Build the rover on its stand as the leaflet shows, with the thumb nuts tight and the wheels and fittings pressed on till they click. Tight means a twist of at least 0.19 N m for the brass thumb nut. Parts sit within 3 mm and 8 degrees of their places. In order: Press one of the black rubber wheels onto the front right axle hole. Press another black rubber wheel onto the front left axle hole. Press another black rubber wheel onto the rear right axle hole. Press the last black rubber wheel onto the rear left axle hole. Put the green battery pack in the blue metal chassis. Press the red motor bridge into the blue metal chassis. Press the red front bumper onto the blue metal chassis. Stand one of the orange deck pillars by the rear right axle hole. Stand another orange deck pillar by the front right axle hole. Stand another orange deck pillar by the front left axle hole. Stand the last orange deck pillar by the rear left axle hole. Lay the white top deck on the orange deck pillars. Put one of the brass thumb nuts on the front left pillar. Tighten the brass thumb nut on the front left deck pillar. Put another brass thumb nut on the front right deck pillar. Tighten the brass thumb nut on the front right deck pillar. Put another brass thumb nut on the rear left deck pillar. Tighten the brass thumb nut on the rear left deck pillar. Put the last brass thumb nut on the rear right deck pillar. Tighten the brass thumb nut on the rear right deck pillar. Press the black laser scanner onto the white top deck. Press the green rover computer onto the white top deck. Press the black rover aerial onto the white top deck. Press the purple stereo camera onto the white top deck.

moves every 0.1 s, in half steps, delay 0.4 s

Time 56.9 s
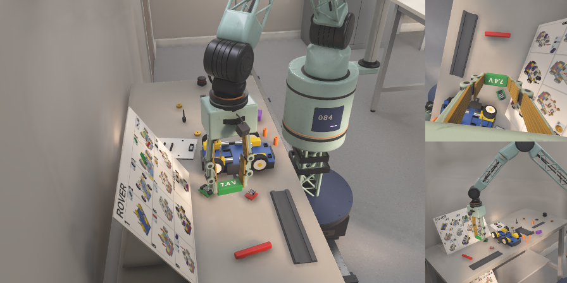C535 R505670450501600498403500475069e554509528

R487482617505510498500
R487494617507512498500
R488510607507510498500
R492548569504506500500
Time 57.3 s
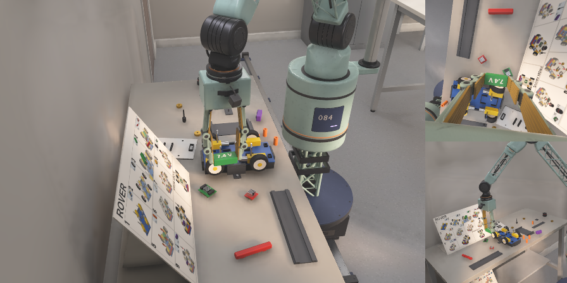C535 R503664474500600498402500482069e555498544

R493578530
R496582505
R500558500504500501500
R500526500
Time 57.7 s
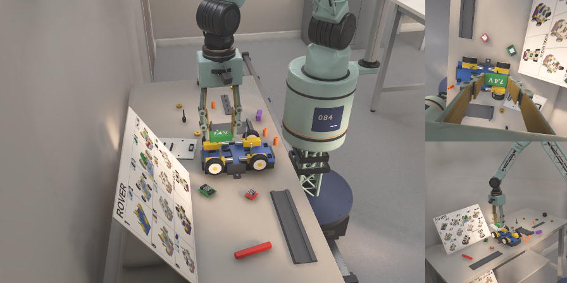C535 R501663499501600498401501490069e555491558

R500508500
hold
hold
R503504499
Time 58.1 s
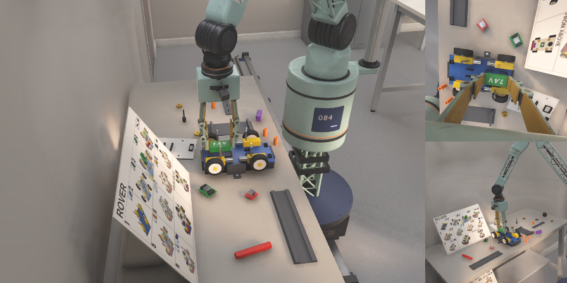C535 R500678502502600500400502491069e547498552

R503510497
hold
hold
R500504500
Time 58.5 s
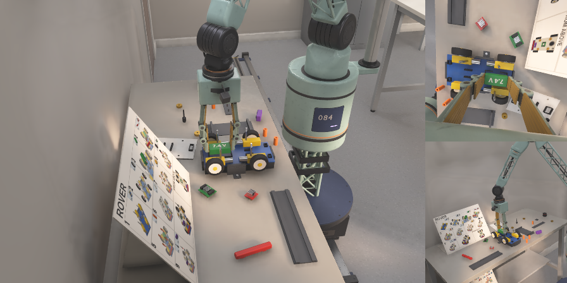C535 R500679503501600500400501491069e547498552

R500510500
R500510500
hold
hold
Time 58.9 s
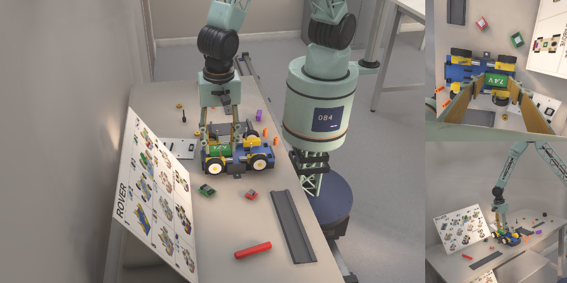C535 R500681502501600500400501491069e546499550

hold
hold
R500504500
R500508500
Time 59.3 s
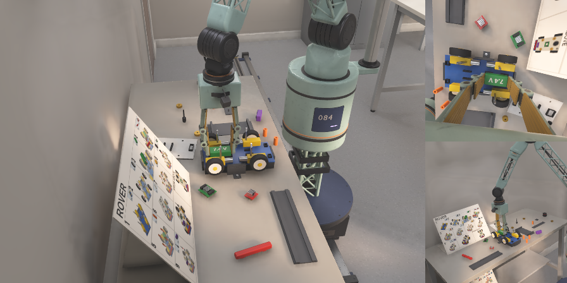C535 R500682502501600500400501491069e545500550

R500512500
R500512500
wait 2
R500506500
R500502500500500500514
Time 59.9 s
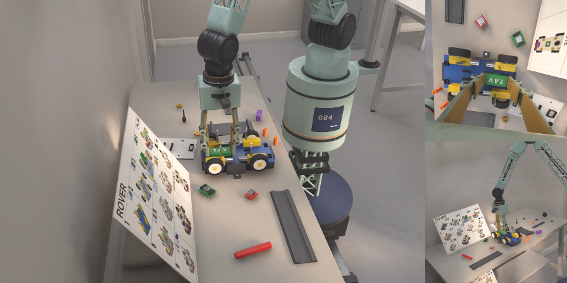C535 R500683502501600500400501491069e545500549

R500502500502500501510
hold
hold
hold
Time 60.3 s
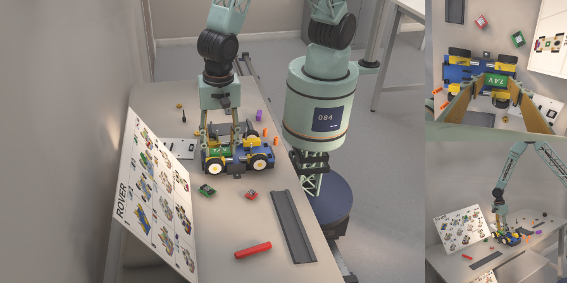C535 R500683502501600500400501491069e545500549

hold
hold
hold
R501470496
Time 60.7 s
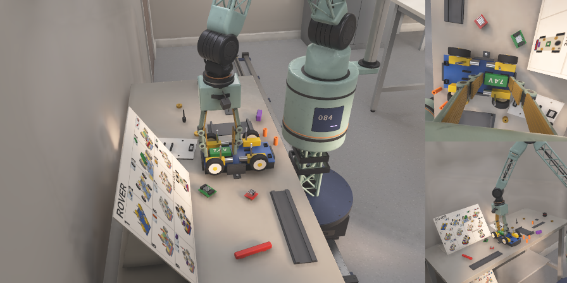C535 R500684502501600500400501491079e545500549

R505440491500506500494
R519416471500518500500
R531418443500530500485
R546434417501542498500
R557464404501552498478
R554516399501554498500
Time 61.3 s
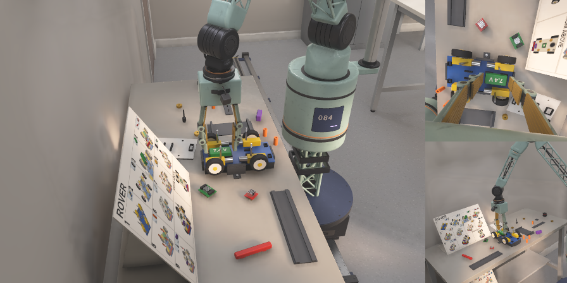C535 R501677501501600500400501492079e548497552

R550558405499550497491
R543584411499546497500
R543588424496540499497
R535576438496532500500
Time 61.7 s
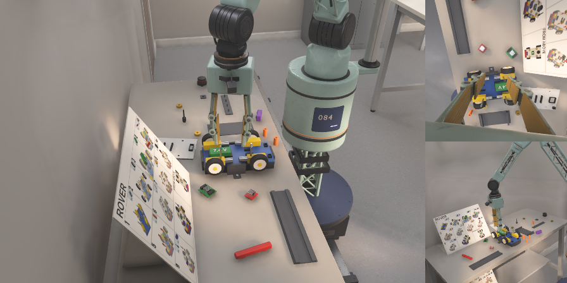C535 R510664486500600500402500522060e559493550

R524558458494524500500
R513530477
R505512493496504499500
hold
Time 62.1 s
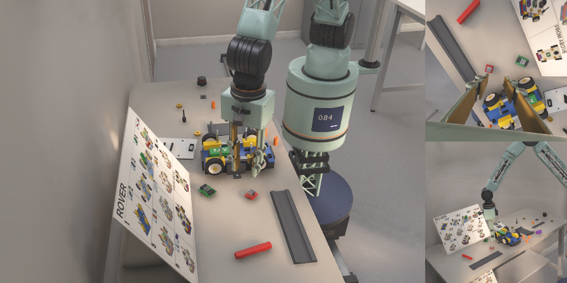C535 R520678467501600502416500554048e559504532

hold
R498516499496500499500
R497530497
R496538499
